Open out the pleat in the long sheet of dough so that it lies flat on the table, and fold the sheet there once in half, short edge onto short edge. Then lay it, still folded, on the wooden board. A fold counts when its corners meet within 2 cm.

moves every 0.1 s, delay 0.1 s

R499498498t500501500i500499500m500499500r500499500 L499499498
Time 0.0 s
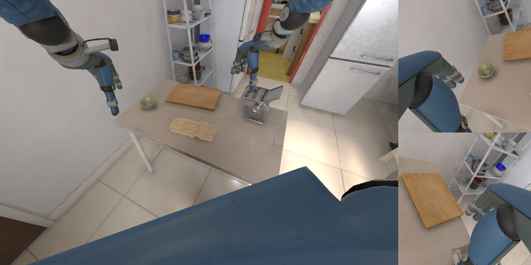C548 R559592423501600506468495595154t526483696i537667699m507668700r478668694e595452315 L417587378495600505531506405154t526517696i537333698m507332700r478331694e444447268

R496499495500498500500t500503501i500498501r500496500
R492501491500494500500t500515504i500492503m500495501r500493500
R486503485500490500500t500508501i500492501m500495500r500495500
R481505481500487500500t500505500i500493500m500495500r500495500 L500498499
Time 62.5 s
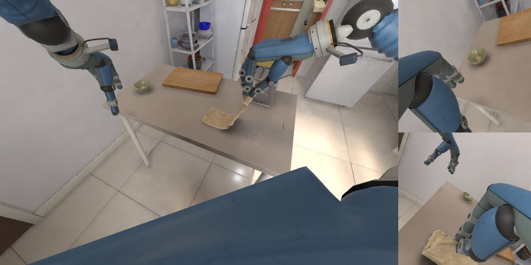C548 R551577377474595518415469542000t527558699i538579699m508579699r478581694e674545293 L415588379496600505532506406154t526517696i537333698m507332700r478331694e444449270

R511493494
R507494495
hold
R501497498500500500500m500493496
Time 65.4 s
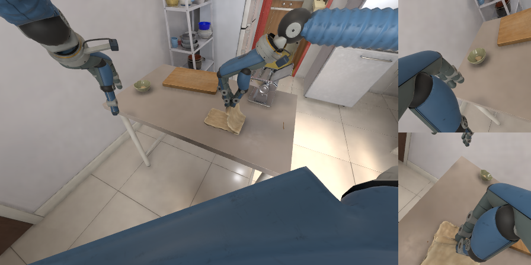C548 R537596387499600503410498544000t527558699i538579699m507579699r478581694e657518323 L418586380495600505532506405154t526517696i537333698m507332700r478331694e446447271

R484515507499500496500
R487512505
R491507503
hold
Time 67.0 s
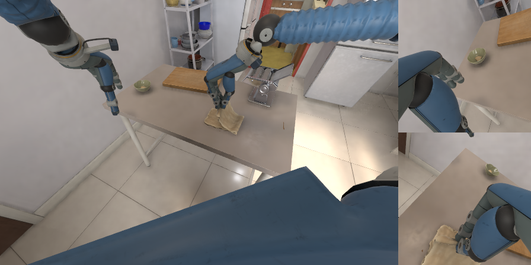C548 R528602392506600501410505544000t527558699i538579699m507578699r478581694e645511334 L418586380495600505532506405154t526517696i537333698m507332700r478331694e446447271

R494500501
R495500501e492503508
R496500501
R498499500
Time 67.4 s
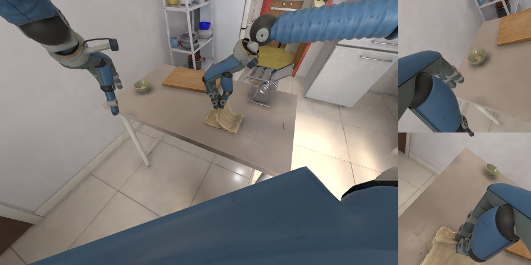C548 R526603392507600500410506544000t527558699i538579699m507578699r478581694e643510336 L418586380495600505532506405154t526517696i537333698m507332700r478331694e446447271

hold
hold
hold
R497501500500501501500
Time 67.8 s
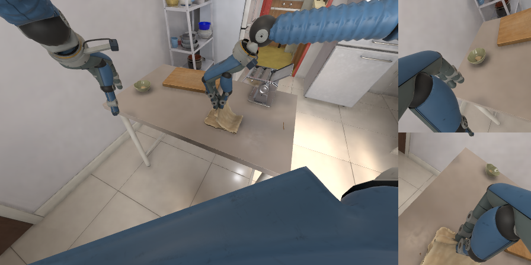C548 R526603393506600500410505544000t527558699i538579699m507578699r478581694e643511336 L418586380495600505532506405154t526517696i537333698m507332700r478331694e446447271

R495504501501500502500
R493510502502500503500
R492513503503500505500
R492515503503500506500
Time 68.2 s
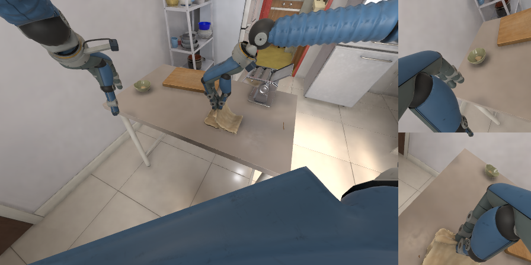C548 R524605394504600501410503544000t527558699i538579699m507578699r478581694e642512337 L418586380495600505532506405154t526517696i537333698m507332700r478331694e446447271

R493517502504500508500
R494517502504500508500
R495516501505500509500
R496515501505501509500
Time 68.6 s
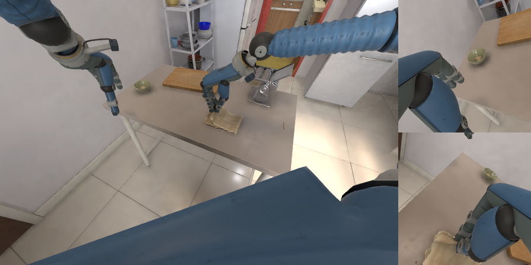C548 R522611395497600505410495544000t527558699i538579699m507578699r478581694e644516337 L418586380495600505532506405154t526517696i537333698m507332700r478331694e446447271

R497514500505500509500
R497513499504500508500
R498511499503500507500
R499509499503500505500
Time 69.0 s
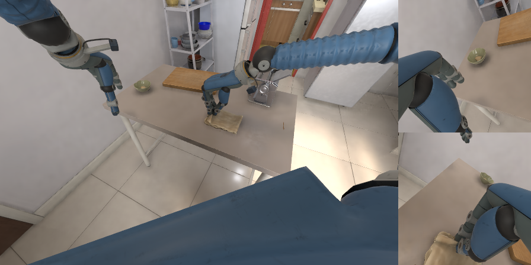C548 R520616396488599510411485544000t527558699i538579699m507579699r478581694e647520335 L418586380495600505532506405154t526517696i537333698m507332700r478331694e446447271

R499506499502500504500
R499504499
R499501499
hold
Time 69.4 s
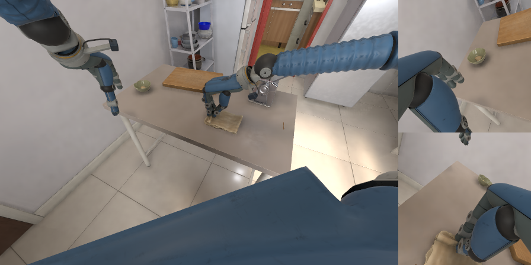C548 R520619396483598512412480543000t527558699i538579699m507579699r478581694e649523333 L418586380495600505532506405154t526517696i537333698m507332700r478331694e446447271

hold
R498498499i498488495m501494497
R497497500t502524492i498496498m501498498r500502500
R495496500500500499500t500507497i499507500m500510500r500511500e493501507
R493495501t500504499i500509501m500509501r500507500
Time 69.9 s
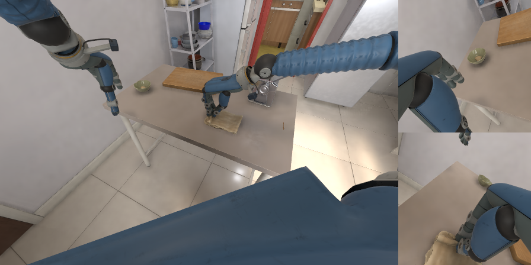C548 R519619396483598512412480543000t526558699i537580700m507579699r478582694e649523334 L418586380495600505532506405154t526517696i537333698m507332700r478331694e446447271

R493493501499500498500t501494499i500508497m500517501r500511499
R494492501499500497500t501496501i500508499m500507501r500503500
R497490500498500496500t500488500i500514499m500510500r500510500
R499489499498500495500t500488500i500516501m500511500r500513500
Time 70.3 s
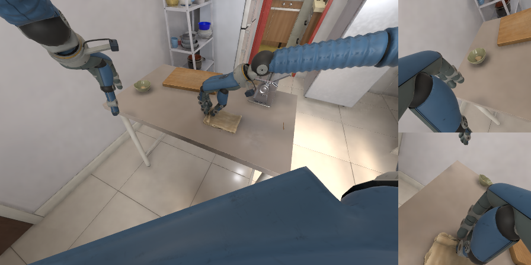C548 R518618397486598511412482543011t527556698i537592699m507594700r478593694e647522335 L418586380495600505532506405154t526517696i537333698m507332700r478331694e446447271

R500491498i500511501m500510500r500512500
hold
hold
hold
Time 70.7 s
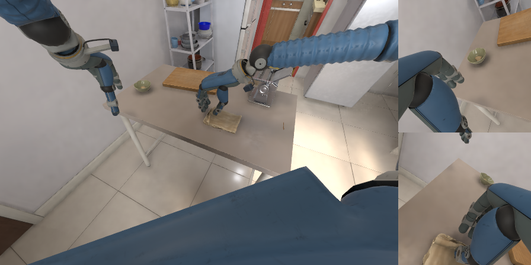C548 R518615397489599509411486544034t526545698i537605700m507605700r478606694e645520337 L418586380495600505532506405154t526517696i537333698m507332700r478331694e446447271

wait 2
R502499496499500498500t500502500i500498500m500499500r500497500
R505501494498500495500t501508498i500494498m500497499r500496500
R507503493497500494500t500501500i500498500m500499500
R507505494497500494500t500508498i500495499m500497499
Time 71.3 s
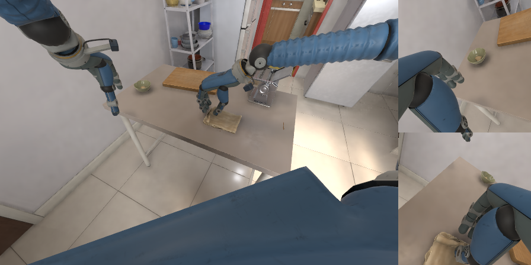C548 R519616396492599508411489544027t527549697i537601699m507603699r478603694e645519337 L418586380495600505532506405154t526517696i537333698m507332700r478331694e446447271

R506507495498500495500t501515496i500492498m500496498
R505508496t500499501i500499500m500498500
R504509496t500497501i500500501
R503508496t500504499i500496499m500498500
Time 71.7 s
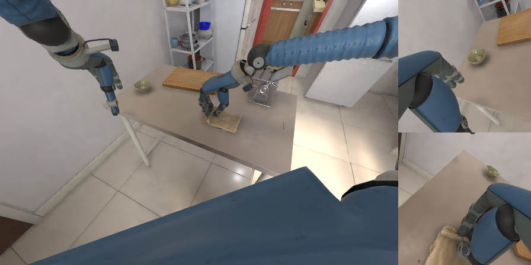C548 R521619394497600505410495544021t527552697i537599699m507601699r478602694e643518338 L418586380495600505532506405154t526517696i537333698m507332700r478331694e446447271

R502506497t500499500i500501500m500501500r500496500
R501504497t500506499i500498499m500498499r500495500
Rt499492503i500507502m500501501r500501500
R500501498m500502501r500501500
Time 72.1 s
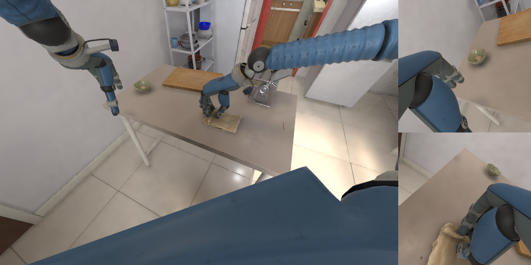C548 R522621394497600505410495544016t527556696i537596698m507600698r478598694e644519338 L418586380495600505532506405154t526517696i537333698m507332700r478331694e446447271

Rt500498501i500501501m500501501r500498500
Rt500504499i500497500m500499500r500495500
R500501498t500502499i500498500
Rr500498500
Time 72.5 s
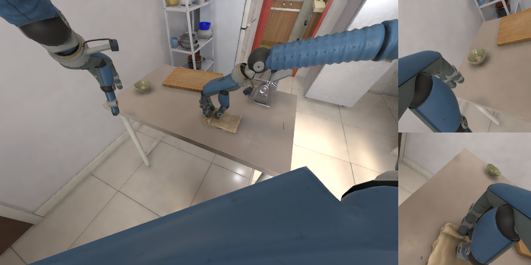C548 R522621394497600505410495544018t527554697i537597699m507600699r478596694e644519338 L418586380495600505532506405154t526517696i537333698m507332700r478331694e446447271

Rt500499500r500499500
Rt500498501i500501500
R498501499t500496501i500503500m500502500r500504500
R497501499t500492502i500506501m500505501r500509500
R496501499499500499500t500491501i500507501m500505501r500510500
R497500500t500489501i500510501m500507501r500509500
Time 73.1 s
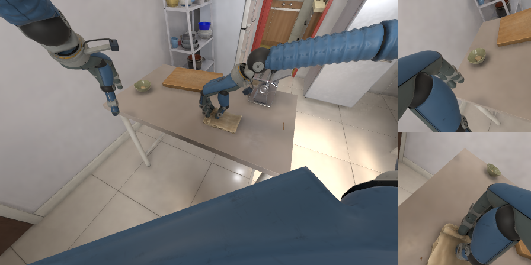C548 R521621394497600505410495544024t527551697i537599699m507602699r478603694e643519338 L418586380495600505532506405154t526517696i537333698m507332700r478331694e446447271

R497500500t500489501i500511501m500506501
R497500500t500488501i500513501m500508501r500504500
R497500500500500499500t500489501i500512501m500503500
R497500500t500489501i500513502m500503500r500503500
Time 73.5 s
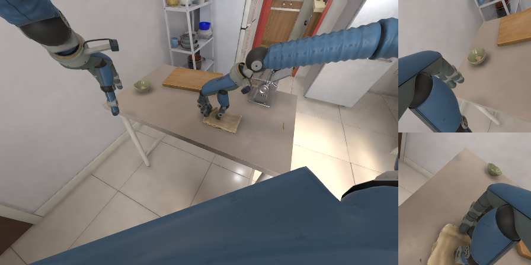C548 R521621395497600504410496544039t527542698i537606699m507610700r478609694e642518339 L418586380495600505532506405154t526517696i537333698m507332700r478331694e446447271

R496500500t500490501i500511502m500501500
R497501500t500489500i500511501m500503500r500504500
R497500500500500499500i500499500
R498500500t500494500i500495499
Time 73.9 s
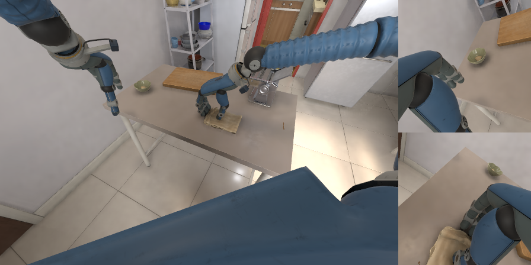C548 R520621395498600504410496544056t526534698i537619700m507612700r478612694e641518340 L418586380495600505532506405154t526517696i537333698m507332700r478331694e446447271

hold
Rt500498501
Rt500499501i500499500
Rt500501501
Rt499501500
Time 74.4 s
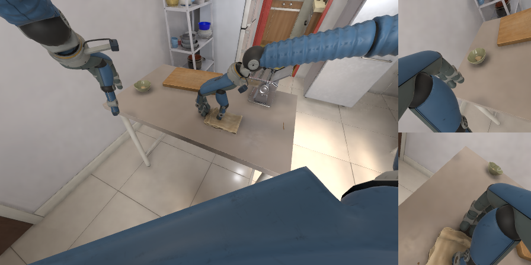C548 R520621395499600504410497544055t527533698i537613700m507613700r478614694e640517341 L418586380495600505532506405154t526517696i537333698m507332700r478331694e446447271

R499499498t499502500
R499496499t499502500
R499493499t499503500
R499489499501500502500
R500485500t500503500e505504497
R502483502501500502500
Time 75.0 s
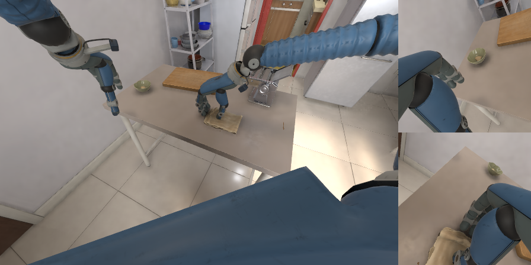C548 R520620395499600504410497544052t526535698i537613700m507613700r478614694e640517340 L418586380495600505532506405154t526517696i537333698m507332700r478331694e446447271

R506483505t500505500i500496500m500495500r500496500
R511487508t500506500i500495500r500495500
R514491512t500509500i500491500m500491500r500491500
R516496511t500506500i500495500m500495500r500495500
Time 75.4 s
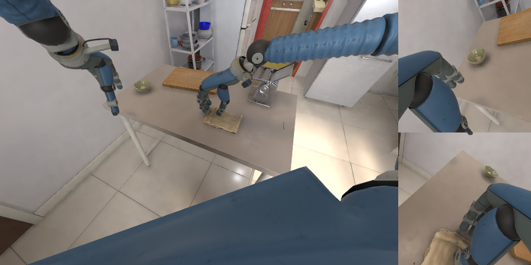C548 R521615397497600505410495544043t526540698i537610700m507609700r478610694e643517338 L418586380495600505532506405154t526517696i537333698m507332700r478331694e446447271

R516499510t500505500i500495500m500495500r500495500
R511500505t500502499m500499500r500496500
R506499502t501511497i500493499m500496499
Rt500503499i500498499m500499499
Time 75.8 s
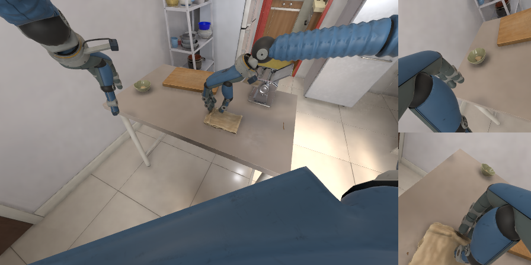C548 R526615400497600505410495544029t527548698i537603700m507603700r478603694e645519336 L418586380495600505532506405154t526517696i537333698m507332700r478331694e446447271

Rt501509498i500495499m500497499
Rt500497501i501500500m500499500
Rt500505499i500496500m500498500
R500501498500502500500t499494502i500503501m500501501
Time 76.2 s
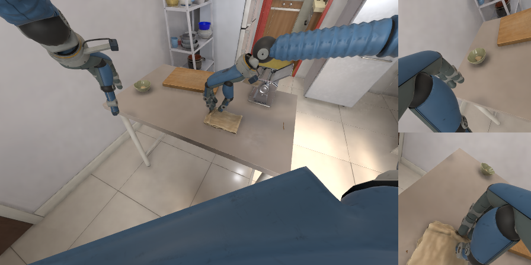C548 R527615401497600505410495544020t527553697i537598699m507600699r478602694e645519336 L418586380495600505532506405154t526517696i537333698m507332700r478331694e446447271

R500504498500505500500i500502501m500501501
R501508497500508500500
R502509497500509500500i500501500
R502510497500508499500
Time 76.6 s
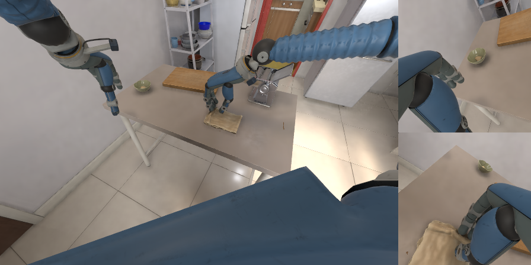C548 R527617401497600505413495549026t526549698i537600700m507601700r478602694e645518336 L418586380495600505532506405154t526517696i537333698m507332700r478331694e446447271

R502509497
R501508498
R501506498
R500504498
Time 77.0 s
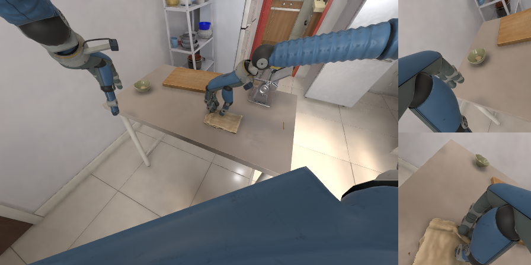C548 R528620400498600505416496554026t526549698i537600699m507601700r478602694e645518336 L418586380495600505532506405154t526517696i537333698m507332700r478331694e446447271

hold
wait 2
R499501499t500498500i500503501m500501500r500502500
R498501500t500496500i500505501m500503500r500503500
R497501500
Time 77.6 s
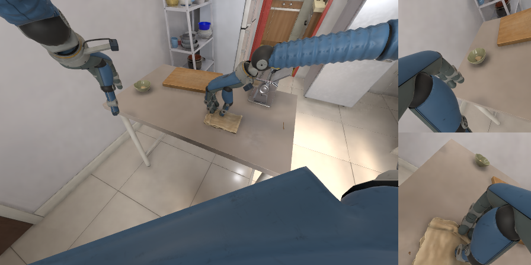C548 R528620400498600505416496554027t526548698i537600700m507601700r478602694e645519336 L418586380495600505532506405154t526517696i537333698m507332700r478331694e446447271

R497501501t500495500i500507501m500504500r500503500
R497501501i500508501m500502500
R497500501t501494500i500509501m500502500r500503500
R496500501i500509501
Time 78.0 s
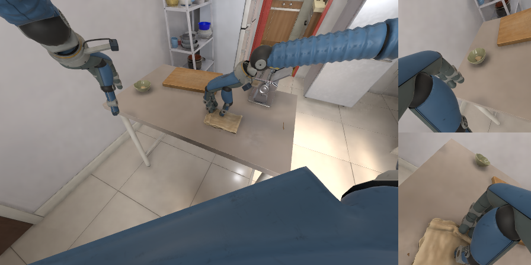C548 R527621401498600505416496554033t526545698i537603699m507605700r478606694e644518337 L418586380495600505532506405154t526517696i537333698m507332700r478331694e446447271

R496500501t500494500i500510501m500503500r500503500
R495500501t500494500i500510501m500502500
R496500501500500499500t500494500i501511501m500503500r500502500
R495500501i501511501
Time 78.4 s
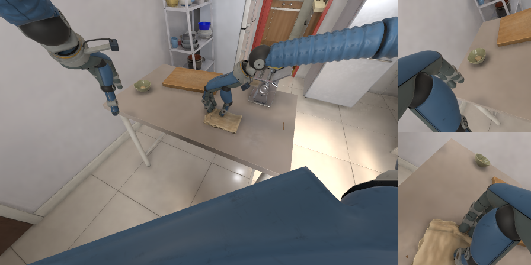C548 R526621401498600505416496554041t526541697i537607699m507608700r478609694e643518338 L418586380495600505532506405154t526517696i537333698m507332700r478331694e446447271

Rt501494501i501511501m500503500r500502500
R495500500r500502500
R495500500
Rt500498500i500507501m500499499r500498500
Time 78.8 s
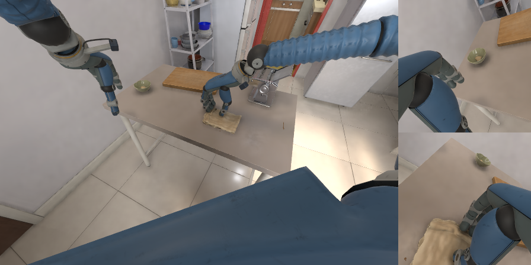C548 R525621402499600504416497554048t527537698i537611699m507611700r478611694e642517339 L418586380495600505532506405154t526517696i537333698m507332700r478331694e446447271

Rt500505499i500501500m500497499r500495500
Rt500510499i500496500m500496499
Rt501515497i500493499m500496499
Rt501514497i500493499m500496499
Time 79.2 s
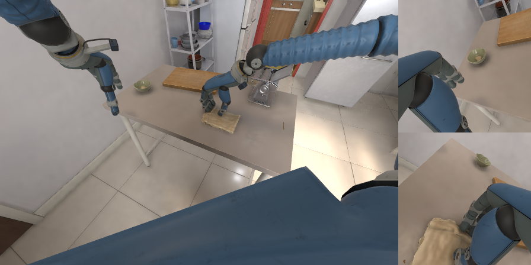C548 R524621402499600504416497554040t527543697i537610699m507608699r478607694e641517340 L418586380495600505532506405154t526517696i537333698m507332700r478331694e446447271

Rt501508499m500497500r500498500
Rt500500501i500498500m500499500
Rt499497502m500500501r500497500
Rt499496501i500500501m500500501r500497500
Rm500499501
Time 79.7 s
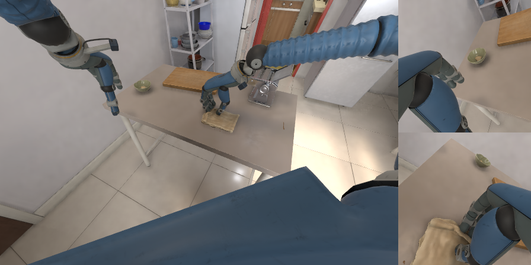C548 R524621402499600505416497554030t527550696i537607699m507605698r478604694e641517340 L418586380495600505532506405154t526517696i537333698m507332700r478331694e446447271

Rr500498500
Rt500497501r500499500
Rt500494501i500503500m500504500r500505500
Rt500490501i500505500m500508500r500510500
Rt499490501i500506500m500508500r500511500
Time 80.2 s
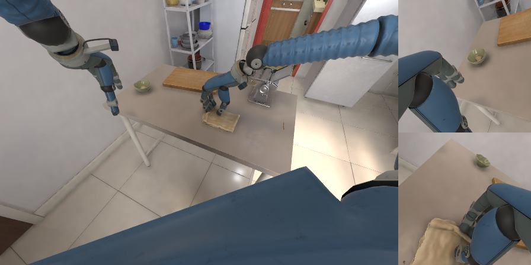C548 R524621402499600505416496554033t527547697i537607699m507605699r478603694e641517340 L418586380495600505532506405154t526517696i537333698m507332700r478331694e446447271

Rt499490501i500506501
Rt499491501i500506501
Rt500492501i500507502
Rt500493501
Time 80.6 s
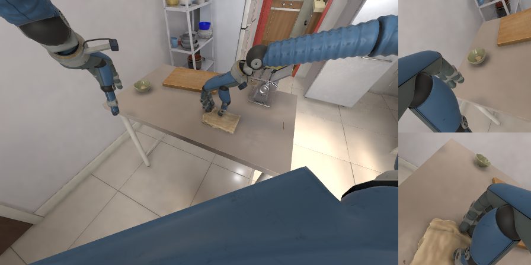C548 R524621402499600505416497554045t526540698i537609699m507612699r478613694e641517340 L418586380495600505532506405154t526517696i537333698m507332700r478331694e446447271

Rt500491501i500510501m500502500r500502500
R501500498t500491501i500510501
Rt500492500i500511501m500502500
hold
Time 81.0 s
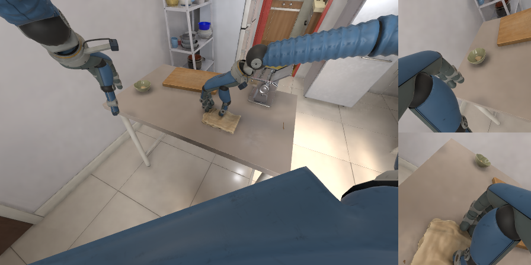C548 R524621402499600505416497554052t526535698i537613699m507614700r478615694e641517340 L418586380495600505532506405154t526517696i537333698m507332700r478331694e446447271

Rt500491500i500510501m500502500r500502500
Ri500510501m500502500
R499500499t500490501i500513501m500504500r500504500
hold
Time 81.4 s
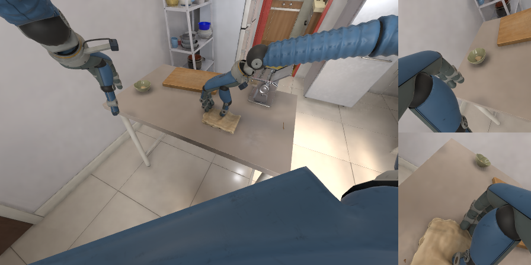C548 R524621402499600505416497554059t527531698i537616700m507616700r478617694e641517339 L418586380495600505532506405154t526517696i537333698m507332700r478331694e446447271

R499501499t499490500i500515500m500504500r500504500
R499501499
Ri500498500
Rt500497500i500492500
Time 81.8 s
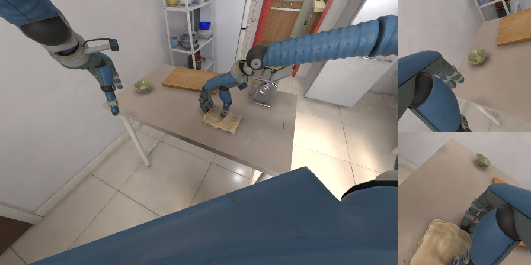C548 R524621402499600504416497554075t526524698i537630700m507620700r478621694e641517340 L418586380495600505532506405154t526517696i537333698m507332700r478331694e446447271

Rt500499501i500491500
R500499499
Rt500500501
Rt500501500
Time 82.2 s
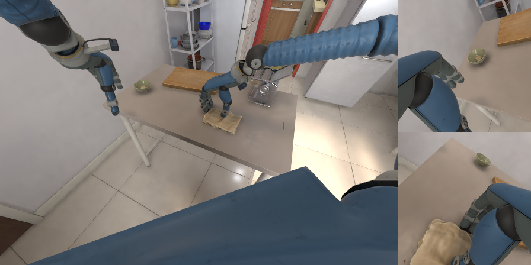C548 R524621402500600504416497554070t526525698i537621700m507621700r478622694e641517340 L418586380495600505532506405154t526517696i537333698m507332700r478331694e446447271

hold
Rt500502500
Rt500502500
Rt500503500
R500499499t500503500
Rt500504500
hold
R499496499t500504500
R499493499t500504499e501504500
R499488499
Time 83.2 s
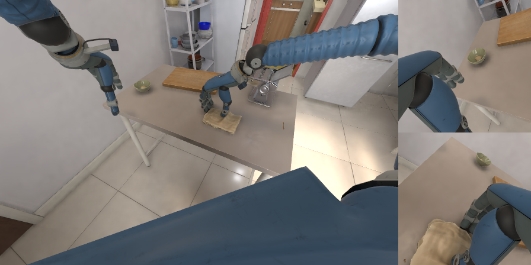C548 R524621402500600504416498554067t527528698i537621700m507621700r478622694e641517340 L418586380495600505532506405154t526517696i537333698m507332700r478331694e446447271

R500484498t500503499
R502480497t499500500
R504477495t500498501
R508477491
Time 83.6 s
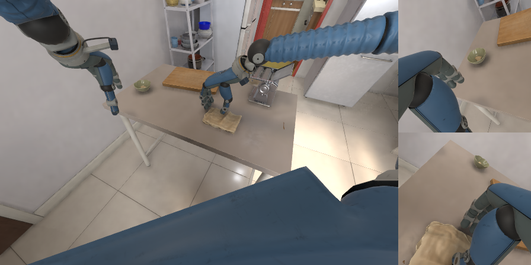C548 R525616402499600505416497554064t526531698i537621700m507621700r478622694e642516338 L418586380495600505532506405154t526517696i537333698m507332700r478331694e446447270

R512477487t500499500
R517482483500497501500
R519486482500495502500
R515492486500495501500
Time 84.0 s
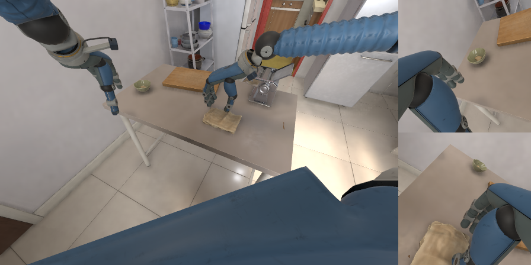C548 R529610398498600505415496553066t526529698i537621700m507621700r478622694e647516334 L418586380496600505532506405154t526517696i537333698m507332700r478331694e446447270

hold
hold
hold
hold
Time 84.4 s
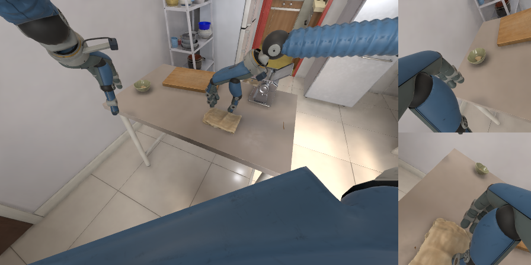C548 R531608396497600506413495550066t526529698i537621700m507621700r478622694e651518330 L418586380495600505532506405154t526517696i537333698m507332700r478331694e446447271

R500498498500500500500
L500498498
hold
R502501499500499500500t500491500i500508500m500508500r500508500
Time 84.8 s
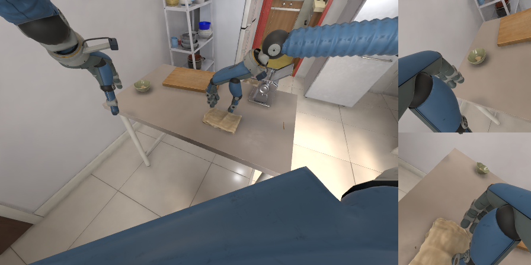C548 R532608396497600505413495550066t526529698i537621700m507621700r478622694e652518330 L418586380495600505532506405154t526517696i537333698m507332700r478331694e446447271

R506507500500497500500t500490500i500509500m500510500r500510500
R510513501500496500500t500493500i500507500m500507500r500507500
R512518500501496501500t500492500i500508500m500508500r500508500
R511520500501497501500
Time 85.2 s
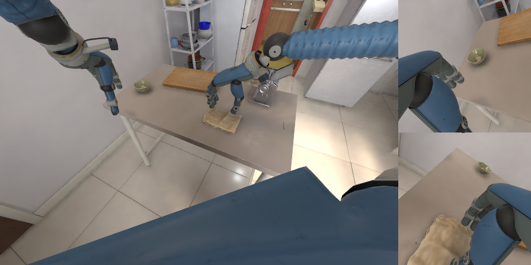C548 R534611396497600505412495547083t526520698i537629700m507630700r478630694e652519329 L418586380495600505532506405154t526517696i537333698m507332700r478331694e446447271

R508520499i500504500
R504517499m500501500
R501514499e498508505
R499510499e497506505
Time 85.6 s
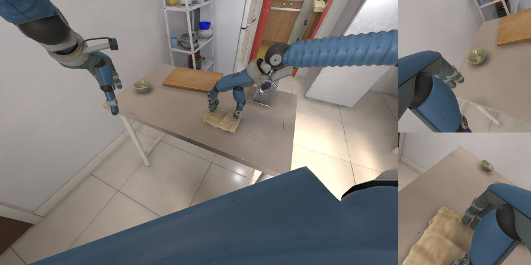C548 R536618396496600506411494545094t526515698i537635700m507635700r478636694e654522328 L418586380495600505532506405154t526517696i537333698m507332700r478331694e446447270

R499507499
hold
R500501498
hold
